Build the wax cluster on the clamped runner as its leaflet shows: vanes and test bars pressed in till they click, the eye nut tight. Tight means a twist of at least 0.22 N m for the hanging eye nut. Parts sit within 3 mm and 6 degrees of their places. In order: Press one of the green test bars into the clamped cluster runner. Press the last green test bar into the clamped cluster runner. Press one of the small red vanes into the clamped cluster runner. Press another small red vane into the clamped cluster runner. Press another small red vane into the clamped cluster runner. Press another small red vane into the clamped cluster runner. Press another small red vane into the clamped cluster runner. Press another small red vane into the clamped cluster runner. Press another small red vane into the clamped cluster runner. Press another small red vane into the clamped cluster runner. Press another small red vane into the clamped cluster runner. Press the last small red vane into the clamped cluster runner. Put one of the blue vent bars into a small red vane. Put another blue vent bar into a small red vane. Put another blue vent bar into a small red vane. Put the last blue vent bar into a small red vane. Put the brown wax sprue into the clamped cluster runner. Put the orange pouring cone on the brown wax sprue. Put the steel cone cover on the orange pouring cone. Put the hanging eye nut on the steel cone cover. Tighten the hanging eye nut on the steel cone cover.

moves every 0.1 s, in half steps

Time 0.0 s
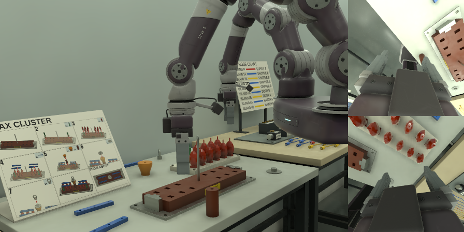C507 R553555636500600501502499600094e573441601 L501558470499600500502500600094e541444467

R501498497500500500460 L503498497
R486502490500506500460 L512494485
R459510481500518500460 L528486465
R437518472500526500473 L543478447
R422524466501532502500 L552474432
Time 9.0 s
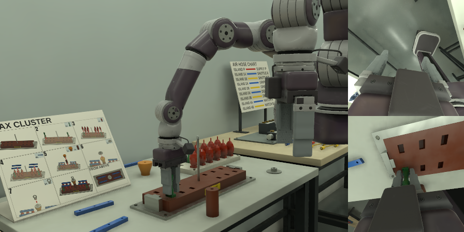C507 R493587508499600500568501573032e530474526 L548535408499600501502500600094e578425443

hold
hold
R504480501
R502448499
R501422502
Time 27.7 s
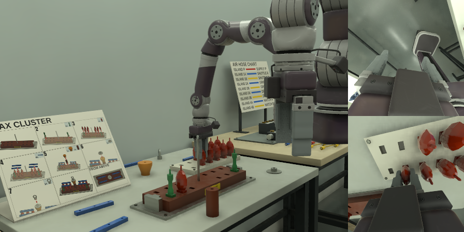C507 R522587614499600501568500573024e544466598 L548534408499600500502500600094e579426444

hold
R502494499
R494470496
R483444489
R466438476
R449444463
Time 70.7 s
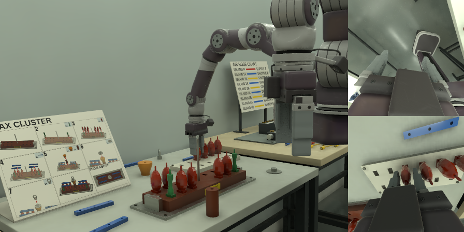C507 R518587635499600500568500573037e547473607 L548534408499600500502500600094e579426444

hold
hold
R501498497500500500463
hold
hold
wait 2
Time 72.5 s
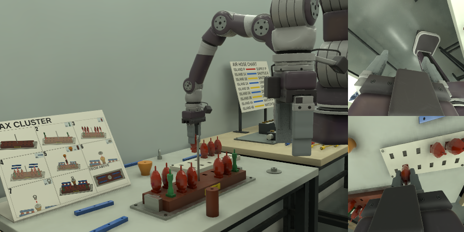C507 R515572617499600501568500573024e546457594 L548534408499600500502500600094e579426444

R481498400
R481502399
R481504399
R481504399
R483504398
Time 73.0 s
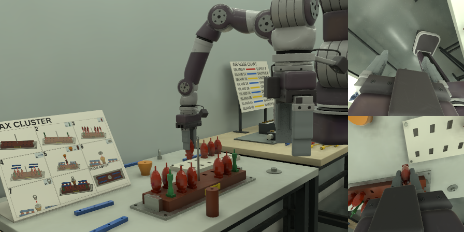C507 R509573590499600501568500573024e541455578 L548534408499600500502500600094e579426444

R481504399
R481504399
R483506400
R481506400
R481504399
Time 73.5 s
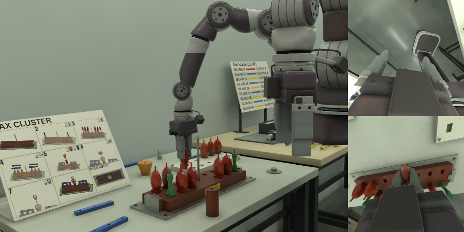C507 R503574562499600501568500573024e536456560 L548534408499600500502500600094e579426444

R482504402
R482504409
R486504418
R488502432
R492500454
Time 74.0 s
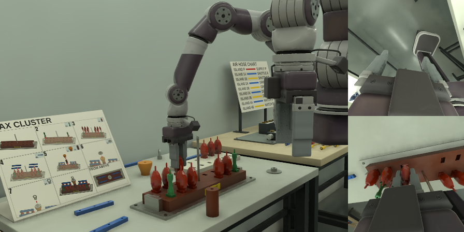C507 R498575538499600500568500573024e534460545 L548535408499600500502500600094e579426444

R498500482
hold
hold
hold
hold
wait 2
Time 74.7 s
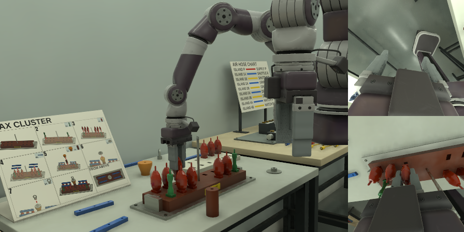C507 R498576536499600500568501573024e534460544 L548535408499600500502500600094e579426444

hold
R501506504
R501514504
R503518501
R503520501
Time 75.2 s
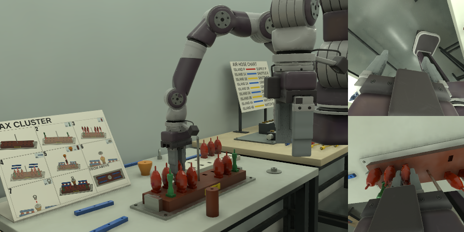C507 R498579536499600500568501573024e533462544 L548535408499600500502500600094e579426444

R503522501
R503524501
R503514501
hold
hold
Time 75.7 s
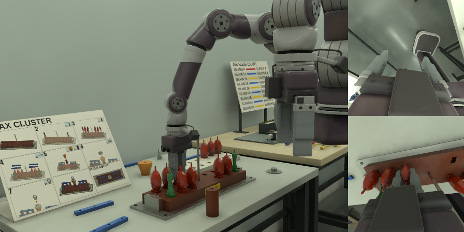C507 R498582536499600500568501573024e532465543 L548534408499600500502500600094e579426444

R503508501499500498515
R503508501499500498513
R501508502500500500500
hold
R503490501
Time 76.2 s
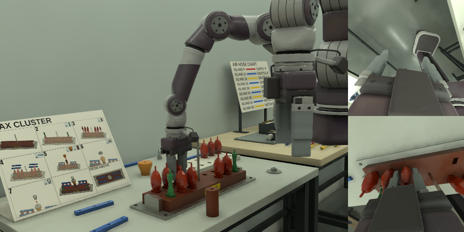C507 R497583536500600500568500573037e531466543 L548535408499600500502500600094e579426444

R503464501
R503440501
R503424508
R505418515
R509424531
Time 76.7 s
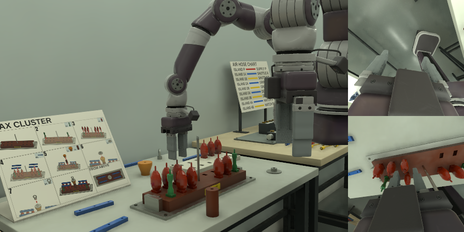C507 R498565538499600499568501573037e538454546 L548535408499600501502500600094e579426444

R514434550
R519446572
R523454589
R527466599
R528478603
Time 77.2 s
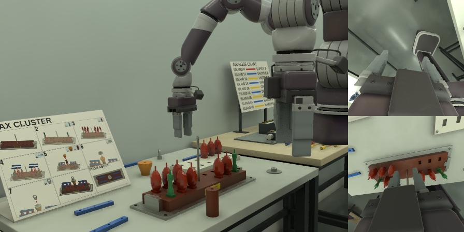C507 R504553560499600499568501573037e547443558 L548534408499600501502499600094e579426444

R529488604
R529494604
R531498604
R531502606
R529504606
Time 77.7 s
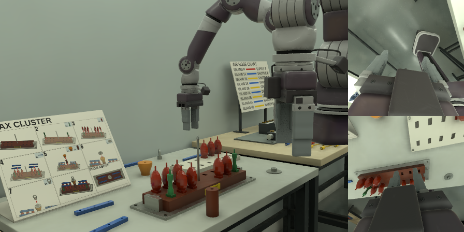C507 R512553588499600499568501573037e551441572 L548534408499600501502499600094e579426444

R529506606
R529508604
R529508604
R531506604
R531508604
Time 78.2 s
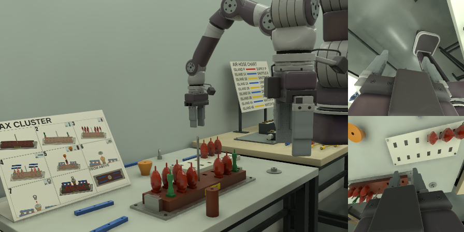C507 R519555616500600499568501573037e554445588 L548534408499600501502500600094e579426444

R528516603503500501500
R527526599
R525540587
R521554571
R517570553
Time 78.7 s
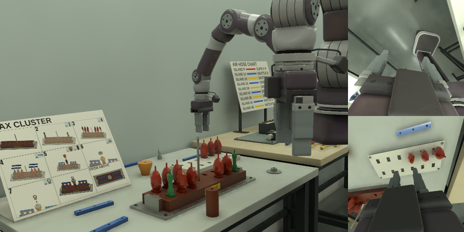C507 R526566639499600499568501573037e556455604 L548534408499600500502500600094e579426444

R513580538
R508576523
R506568511
R503556503
R502542499
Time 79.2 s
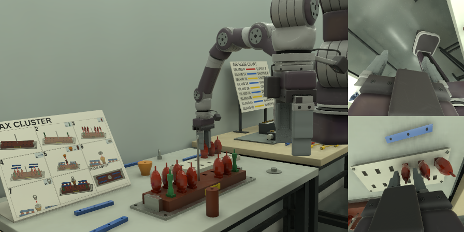C507 R527584644500600500568500573037e553471612 L548534408499600500502500600094e579426444

R502522499503500501500
hold
hold
hold
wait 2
R501500497
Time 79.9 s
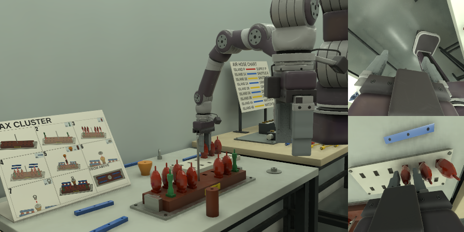C507 R527586644499600501568500573037e552473612 L548534408499600500502500600094e579426444

hold
R501498497
hold
hold
R502498499500500500463
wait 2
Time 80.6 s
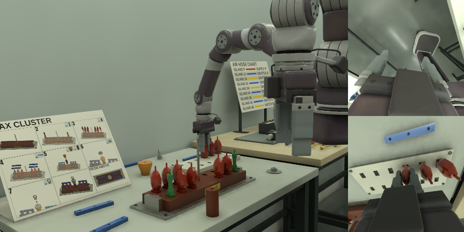C507 R527586644499600501568500573024e552473612 L548534408499600500502500600094e579426444

hold
R501492497
R501470491
R501446485
R499440468
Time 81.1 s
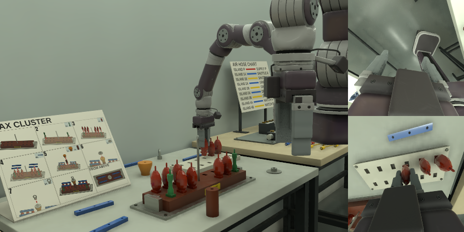C507 R527579642499600501568500573024e553468610 L548534408499600500502500600094e579426444

R499446449
R496460429
R496472410
R494486400
R495498396e478474450 Le500502500
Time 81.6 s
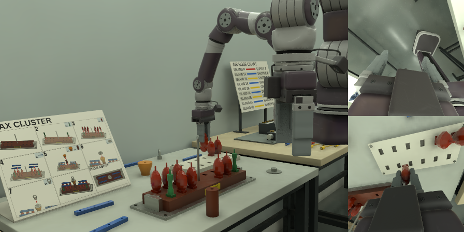C507 R525571619499600502568500573024e552455597 L548534408499600500502500600094e579426444

R496504393
R496506393
R495506391
R495506391
R495506391
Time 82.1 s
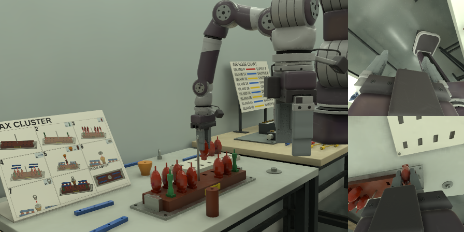C507 R523573590499600501568500573024e546451581 L548534408499600500502500600094e579426444

R496506393497500499500
R496506400
R496506406
R496506418
R499504437
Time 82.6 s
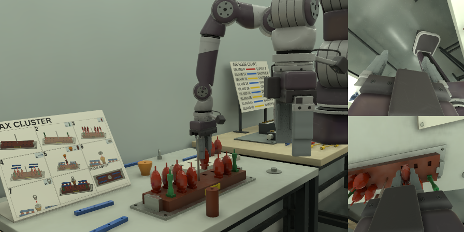C507 R521575565500600501568499573024e541452564 L548534408499600500502500600094e579426444

R500502464
hold
hold
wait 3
R501498502
hold
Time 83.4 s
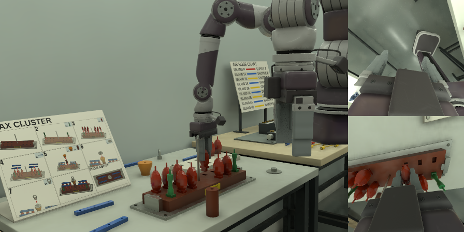C507 R521576562500600500568500573024e541452561 L548534408499600500502500600094e579426444

hold
hold
R504506501
R504514501
R503518501
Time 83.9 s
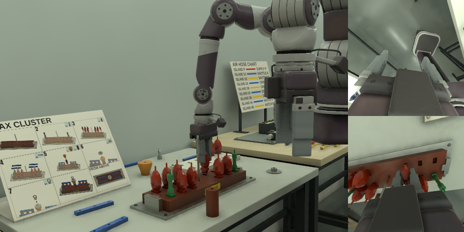C507 R521578562500600500568500573024e540454561 L548534408499600500502500600094e579426444

R503520501
R503522501
R503522501
R503512501
R503508501
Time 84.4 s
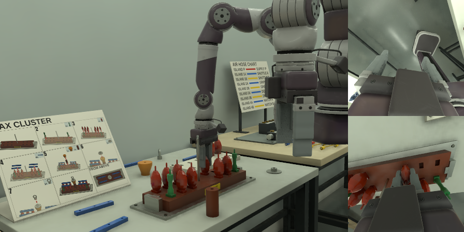C507 R521582562499600500568501573024e538457561 L548534408499600500502500600094e579426444

hold
hold
R503508501500500500514
R503508501500500500513
hold
hold
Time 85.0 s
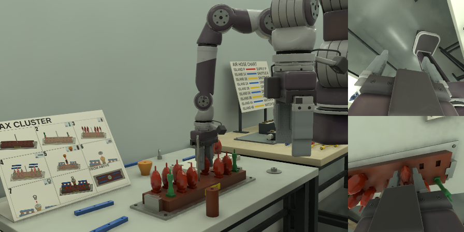C507 R521583562499600500568500573037e537458561 L548534408499600500502500600094e579426444

R502480499
R502450499
R502426506
R502416512
R505418526
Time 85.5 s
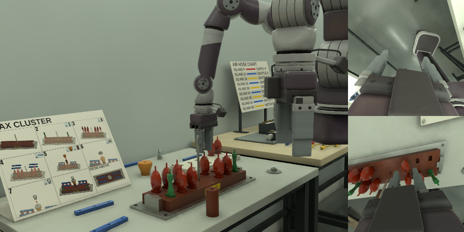C507 R521567564498600500568501573037e545447561 L548534408499600500502500600094e579426444

R507426544
R510440564499500498500
R513452584
R516466598
R517478607
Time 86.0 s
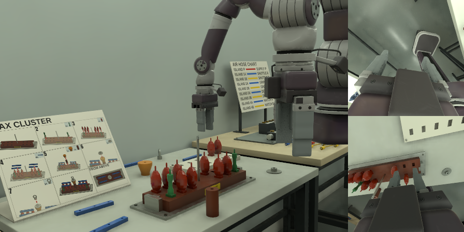C507 R525553585499600499568501573037e557437571 L548534408499600501502499600094e579426444

R518490610
R518498610
R518504610
R518508610
R517508608
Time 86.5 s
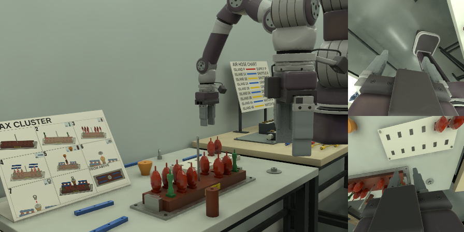C507 R529554615499600499568501573037e560440587 L548534408499600501502499600094e579426444

R519510608
R517514608
R517520608
R518532598
R516548586
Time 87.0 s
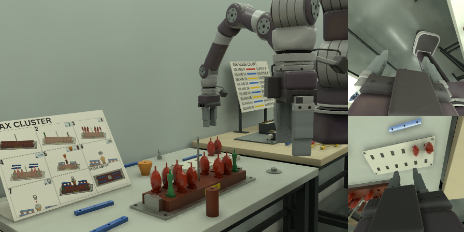C507 R534560642500600499568501573037e561450604 L548534408499600500502500600094e579426444

R512564568
R510578552503500501500
R508580533
R506574517
R502564506
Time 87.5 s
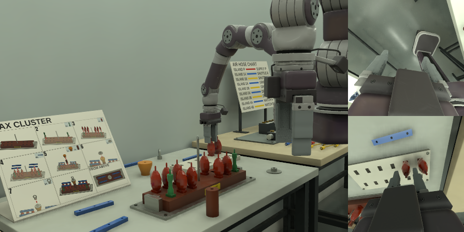C507 R535580653500600499568501573037e559468616 L548534408499600500502500600094e579426444

R502552499
R503534497
R502514499
R502502499
hold
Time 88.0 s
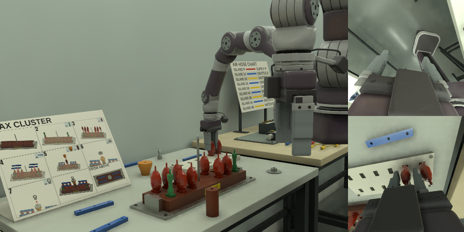C507 R535587653499600500568500573037e558474618 L548534408499600500502500600094e579426444

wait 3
R501498497
hold
hold
R501498497500500500463
hold
hold
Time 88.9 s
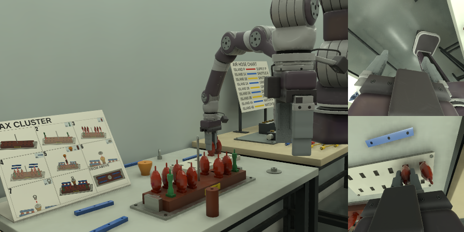C507 R535587653499600500568500573024e558474618 L548534408499600500502500600094e579426444

hold
R501492497
R500468494
R499444485
R499440467
R498448448
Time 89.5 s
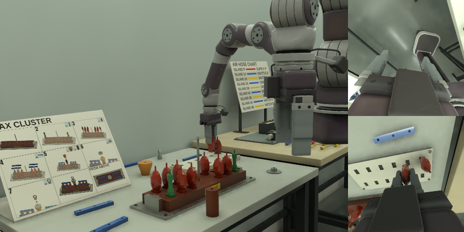C507 R535577649499600501568500573024e559465614 L548534408499600500502500600094e579426444

R497460427
R494472413
R494488400
R496498393
R495504391
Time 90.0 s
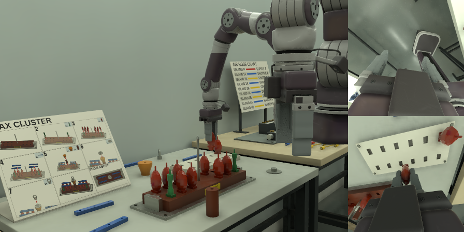C507 R533572625499600501568500573024e556454601 L548534408499600500502500600094e579426444

R495506391
R495506391
R493506392
R496506393
R496506393
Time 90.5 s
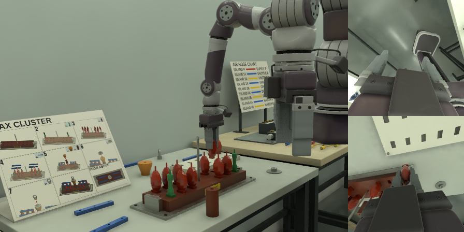C507 R531574596499600501568500573024e549451585 L548534408499600500502500600094e579426444

R495506398
R495506404
R496504418
R497502437
R498500465
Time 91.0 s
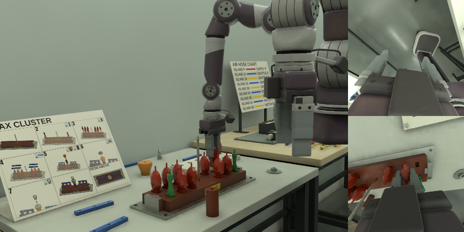C507 R530576572499600500568500573024e544451569 L548534408499600500502500600094e579426444

R500500489
R502500499500500500500
hold
hold
R500506500
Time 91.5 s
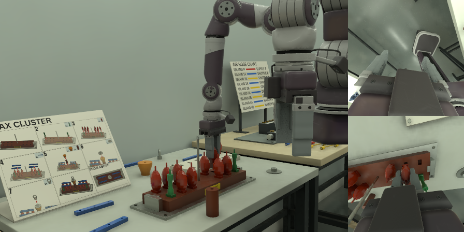C507 R530576571499600500568500573024e544451568 L548534408499600500502500600094e579426444

R500512500
R501518502498500501500
R503520501
R503522501
R502522499
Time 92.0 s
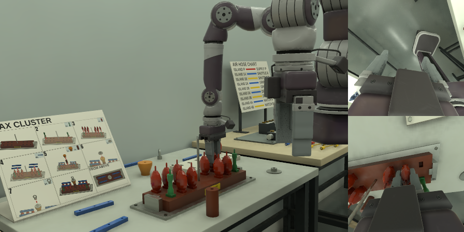C507 R529581571499600500568501573024e542456569 L548534408499600500502500600094e579426444

R502514499
hold
hold
hold
R502508499499500498514
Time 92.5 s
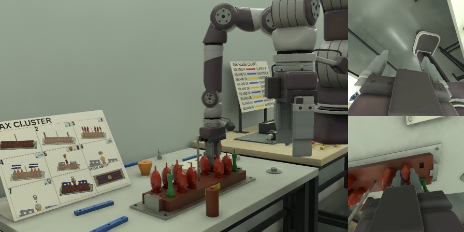C507 R529582571499600500568501573026e541457569 L548535408499600500502500600094e579426444

R502508499499500498513
hold
hold
R500480500
R500450500
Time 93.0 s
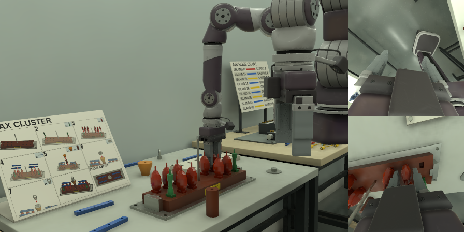C507 R529580571499600500568501573037e541456569 L548534408499600500502500600094e579426444

R501426504
R502414512
R505416526
R509428543
R511440566
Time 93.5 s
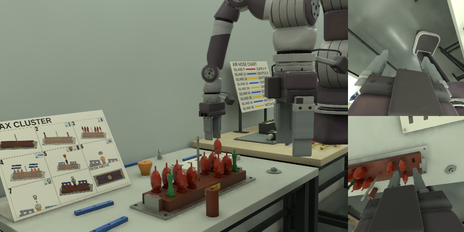C507 R530559578499600499568501573037e555439569 L548534408499600501502500600094e579426444

R514452586
R516466598
R517478607
R518490610502500499500
R518498610
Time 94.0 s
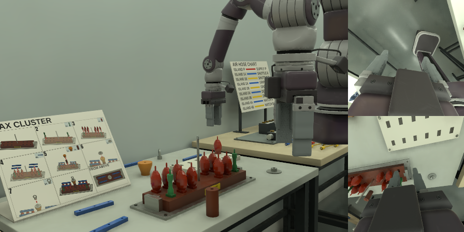C507 R535552605499600499568502573037e563436582 L548534408499600501502499600094e579426444

R518504610
R519508612
R518508610
R519510608
R519514608
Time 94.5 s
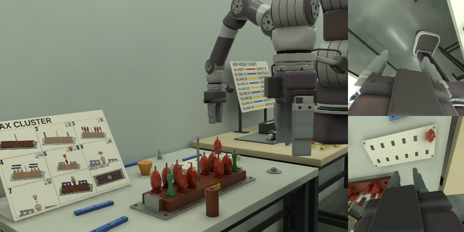C507 R539555635499600499568501573037e565443599 L548534408499600500502500600094e579426444

R519520608
R517532600
R514548586504500501500
R513564567
R510578552
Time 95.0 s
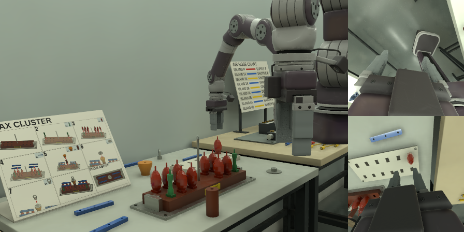C507 R543567658499600500568501573037e566459615 L548534408499600500502500600094e579426444

R508582533
R506576517
R505564507
R503552501
R502534499
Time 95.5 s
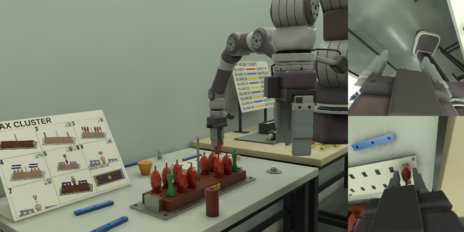C507 R543585662499600500568500573037e564475622 L548534408499600500502500600094e579426444

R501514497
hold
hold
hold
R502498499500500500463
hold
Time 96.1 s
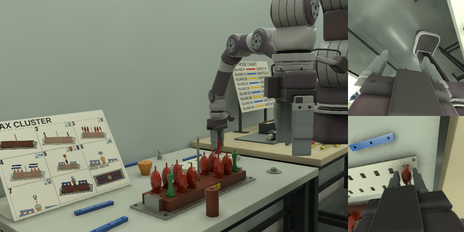C507 R544586662499600501568500573032e564476623 L548534408499600500502500600094e579426444

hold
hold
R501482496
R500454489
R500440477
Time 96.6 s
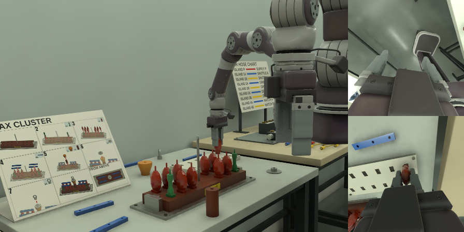C507 R543582662499600501568500573025e564472621 L548534408499600500502500600094e579426444

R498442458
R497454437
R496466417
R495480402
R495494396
